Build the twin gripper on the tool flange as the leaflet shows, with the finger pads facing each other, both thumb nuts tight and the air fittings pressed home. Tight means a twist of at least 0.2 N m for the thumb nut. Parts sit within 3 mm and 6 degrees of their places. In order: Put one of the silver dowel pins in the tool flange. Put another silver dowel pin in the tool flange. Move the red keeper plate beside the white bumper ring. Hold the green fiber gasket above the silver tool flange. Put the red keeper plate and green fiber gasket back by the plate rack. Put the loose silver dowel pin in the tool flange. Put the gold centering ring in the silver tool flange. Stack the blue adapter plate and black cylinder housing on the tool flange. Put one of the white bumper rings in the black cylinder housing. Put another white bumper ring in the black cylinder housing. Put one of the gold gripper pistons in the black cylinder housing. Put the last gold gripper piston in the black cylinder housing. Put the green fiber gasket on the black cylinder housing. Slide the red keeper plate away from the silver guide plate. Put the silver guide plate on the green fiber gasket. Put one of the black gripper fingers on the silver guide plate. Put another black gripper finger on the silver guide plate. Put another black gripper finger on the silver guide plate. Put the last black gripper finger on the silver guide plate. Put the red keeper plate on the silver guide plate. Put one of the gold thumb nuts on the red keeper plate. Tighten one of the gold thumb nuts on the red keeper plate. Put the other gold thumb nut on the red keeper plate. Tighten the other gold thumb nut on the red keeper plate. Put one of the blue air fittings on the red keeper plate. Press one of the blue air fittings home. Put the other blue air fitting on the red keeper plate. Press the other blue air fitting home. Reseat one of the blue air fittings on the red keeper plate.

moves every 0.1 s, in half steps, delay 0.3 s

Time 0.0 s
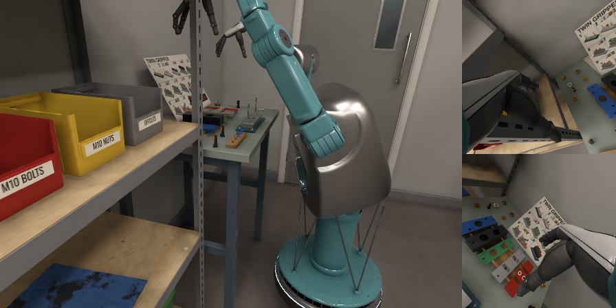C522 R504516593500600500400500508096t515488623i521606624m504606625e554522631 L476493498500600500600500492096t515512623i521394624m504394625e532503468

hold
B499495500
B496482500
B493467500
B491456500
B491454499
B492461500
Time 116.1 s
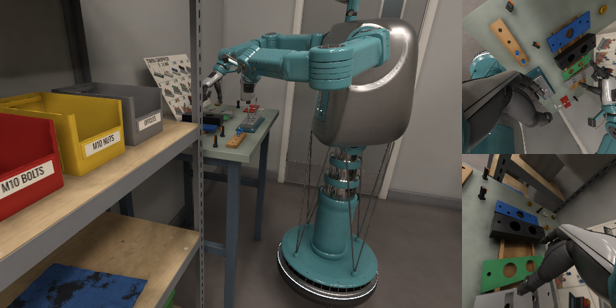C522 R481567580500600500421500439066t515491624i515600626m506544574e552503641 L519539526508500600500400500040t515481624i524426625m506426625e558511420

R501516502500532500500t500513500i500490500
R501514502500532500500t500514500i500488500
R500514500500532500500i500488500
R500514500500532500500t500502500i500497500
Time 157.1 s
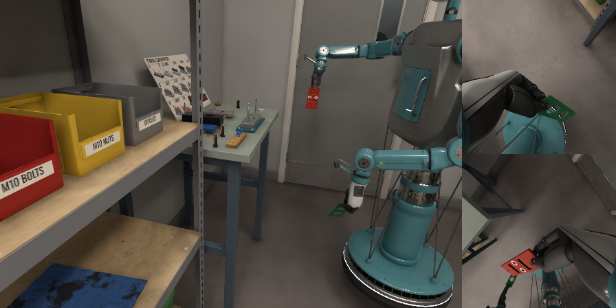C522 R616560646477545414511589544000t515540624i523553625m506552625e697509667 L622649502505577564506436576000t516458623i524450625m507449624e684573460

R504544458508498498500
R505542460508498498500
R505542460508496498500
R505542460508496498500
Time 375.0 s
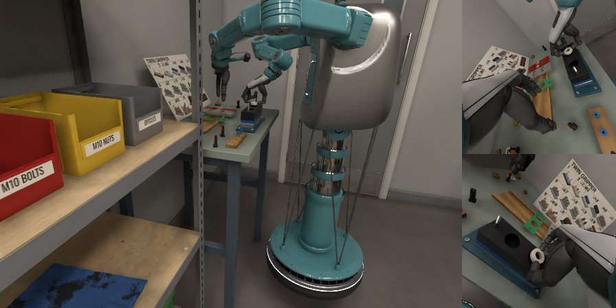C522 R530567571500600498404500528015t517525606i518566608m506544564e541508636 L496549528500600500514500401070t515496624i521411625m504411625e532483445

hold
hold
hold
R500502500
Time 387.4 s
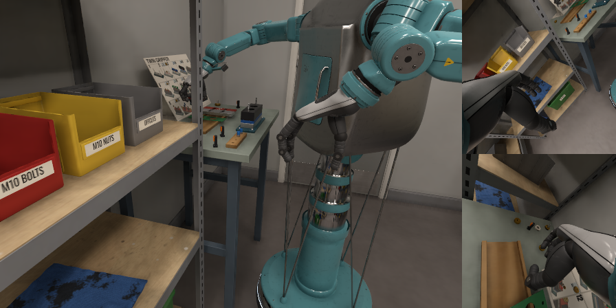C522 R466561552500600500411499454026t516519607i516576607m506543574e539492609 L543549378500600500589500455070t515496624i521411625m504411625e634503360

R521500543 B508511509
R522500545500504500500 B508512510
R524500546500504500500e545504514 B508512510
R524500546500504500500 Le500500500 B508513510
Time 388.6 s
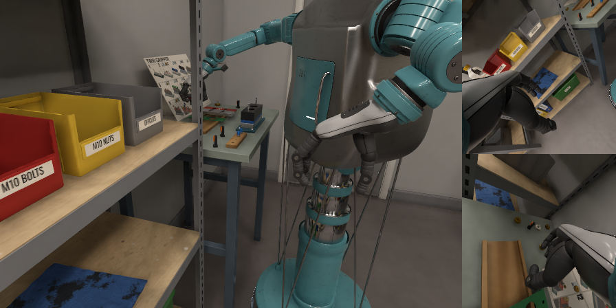C522 R466561552500600500411500454026t516519607i516576607m506543574e549491593 L546549355500600500593500464070t515496624i521411625m504411625e639503344

R525502552500504500500 B509514511
R525500552500504500500 B509514511
R525498548500504500500 B509513511
R523500549500504500500 B509512511
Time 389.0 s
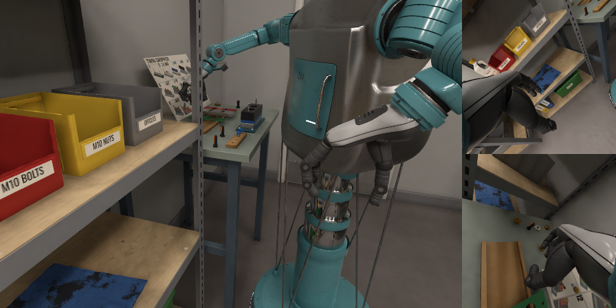C522 R465561551500600500411500454026t516519607i516576607m506543574e550490588 L547549347500600500594500467070t515496624i521411625m504411625e640503340

R523502549500506500500 B508512510
R523500547e533506500 B508512510
R523498544502504499500 B508512510
R521500543502504499500 B508511509
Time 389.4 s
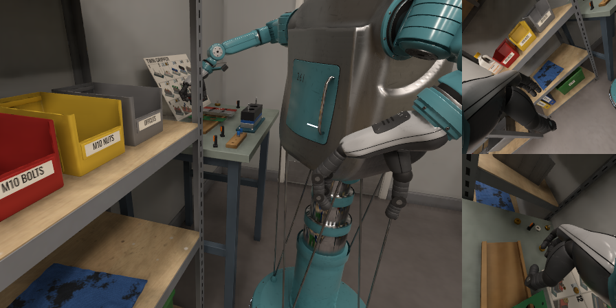C522 R465561551499600500411499454026t516519607i516576607m506543574e552489580 L549549339500600500595500470070t515496624i521411625m504411625e642503335

R519502540499504498500 B507511508
R518500538 B507510508
R519500535500504500500 B506509508
R516500534 B506509508
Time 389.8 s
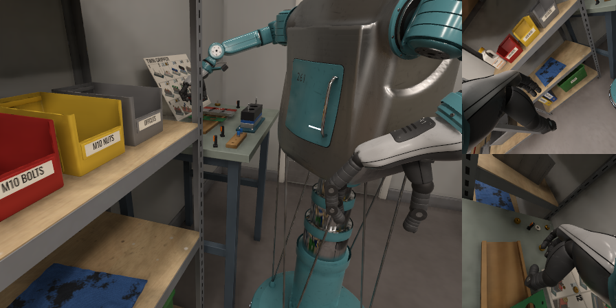C522 R466561551500600501411500454026t516519607i516576607m506543574e553490572 L551549331500600500596500473070t515496624i521411625m504411625e644502331

R515500531500502500500 B505508507
R513500527500502500500 B505507506
R512500525500502500500 B505507505
R511500523500502500500 B504506505
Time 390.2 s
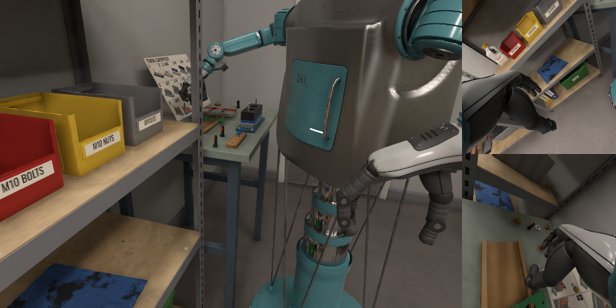C522 R466561551500600500411500454026t516519607i516576607m506543574e554491566 L553549326500600500597500475070t515496624i521411625m504411625e646502327

R510500520 B503505504
R508500516500502500500 B503504503
R506502513 B502503502
R502500508 B501502502
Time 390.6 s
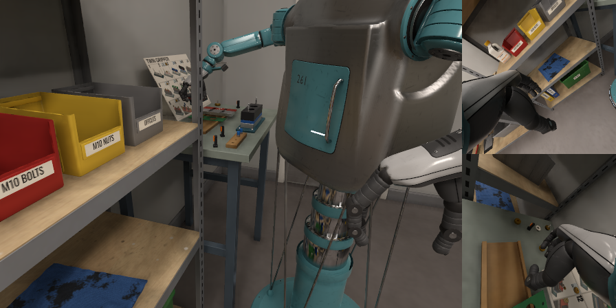C522 R466561551500600500411500454026t516519607i516576607m506543574e554492562 L554549321500600500597500477070t515496624i521411625m504411625e647503325

R503500505 B501501502
R502500504
hold
hold
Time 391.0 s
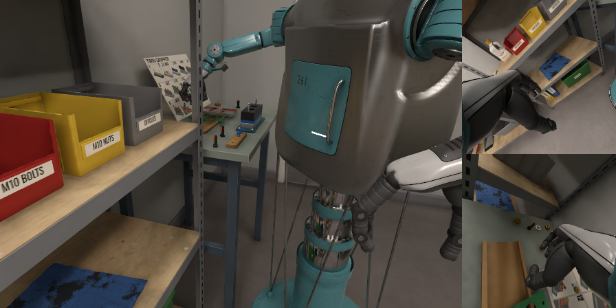C522 R466561551500600500411500454026t516519607i516576607m506543574e554492560 L555549320500600500598500478070t515496624i521411625m504411625e648503324

hold
R485500492
R466502481500498500500
R449504471500496500500
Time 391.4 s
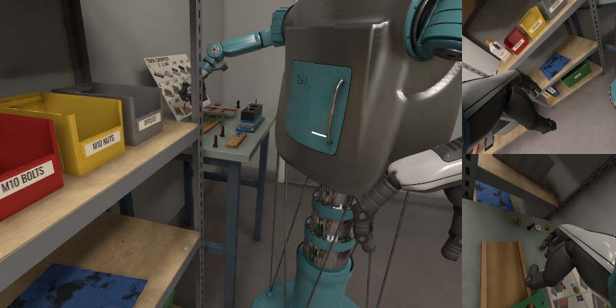C522 R466561551500600500411500454026t516519607i516576607m506543574e554492560 L555549319500600500598500478070t515496624i521411625m504411625e648502324

R434506465500494500500
R430508460500494500500
R429510459500494500500
R429512459
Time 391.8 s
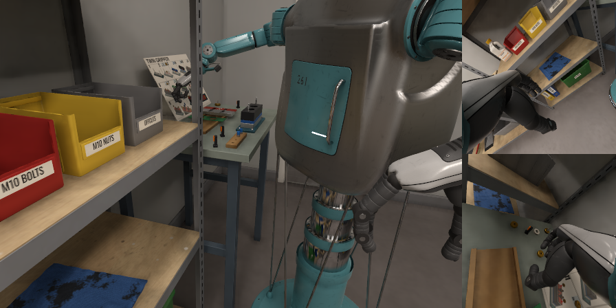C522 R457562547500600500412500452026t516519607i516576607m506543574e547492560 L555549319500600500598500478070t515496624i521411625m504411625e648502324

R429514459501496502500
R432520460501494502500
R434526461500494500500
R437532461500494500500
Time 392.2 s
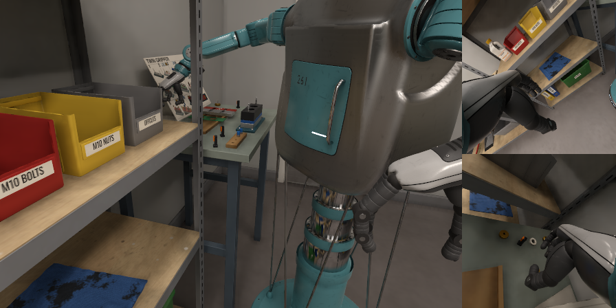C522 R442564538500600500414500448026t516519607i516576607m506543574e530492559 L555549319500600500598500478070t515496624i521411625m504411625e648502324

R441540464
R449552469503496501500
R461562474503494501500
R478556486
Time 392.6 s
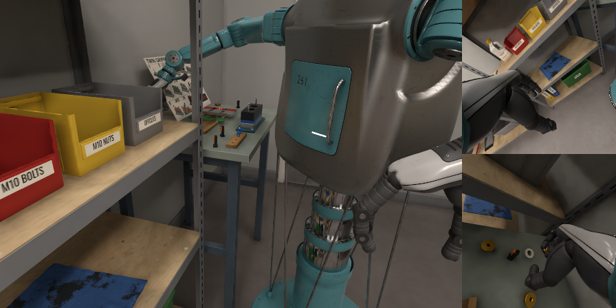C522 R427570529500600499417500445026t516519607i516576607m506543574e513493553 L555549319500600500598500478070t515496624i521411625m504411625e648502324

R491544495500498500500
R497524499
hold
hold
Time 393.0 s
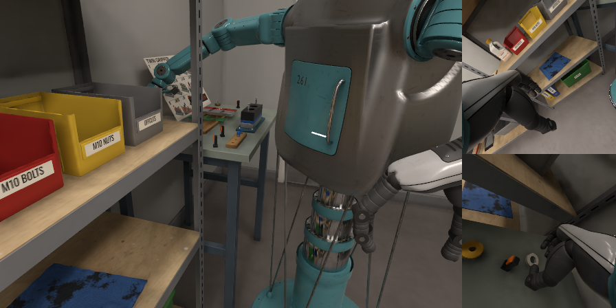C522 R420582525501600500418501442026t516519607i516576607m506543574e499495545 L555549319500600500598500478070t515496624i521411625m504411625e648502324

hold
hold
R499504503501498502500
R497508504
R498512501
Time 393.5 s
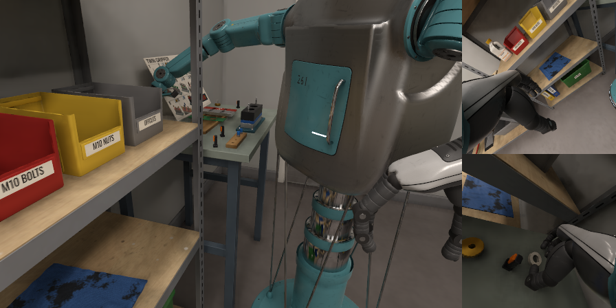C522 R420584525501600500419501442026t516519607i516576607m506543574e497497543 L555549319500600500598500478070t515496624i521411625m504411625e648502324

R500514500
R500510500
R500508500
R500506500
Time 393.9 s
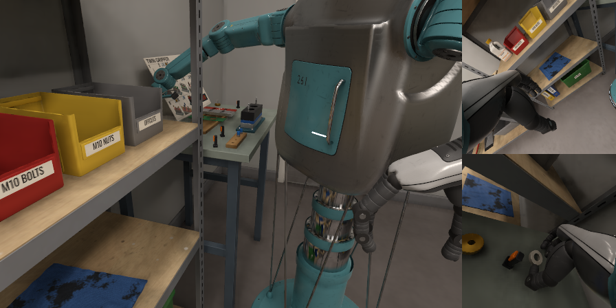C522 R420586525500600501419500441026t516519607i516576607m506543574e496498543 L555549319500600500598500478070t515496624i521411625m504411625e648502324

R500504500
R501502502e505508502
hold
R501502502
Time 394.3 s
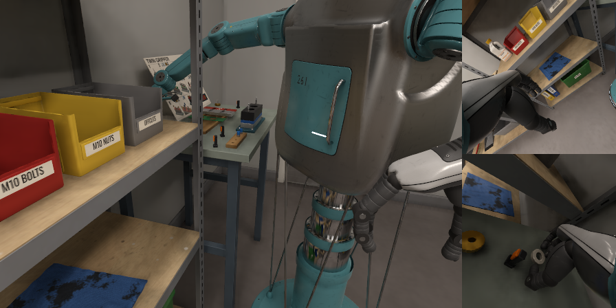C522 R420588525500600501419500441026t516519607i516576607m506543574e496499542 L555549319500600500598500478070t515496624i521411625m504411625e648502324

Rt500503500i500497500
Rt501505500i501495501
hold
Ri500495501
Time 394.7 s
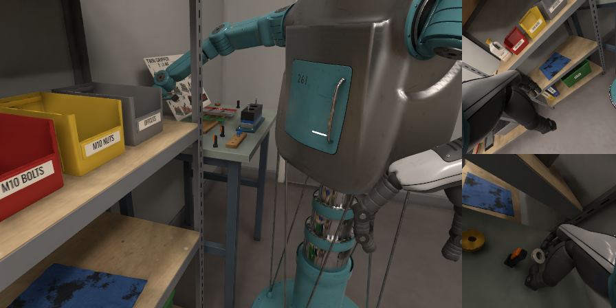C522 R420588525500600501419500441026t516519607i516576607m506543574e496500542 L555549319500600500598500478070t515496624i521411625m504411625e648502324

Rt500501500i500495500
Ri501495500
Rt500502500i501495500
Rt500503500i500495500
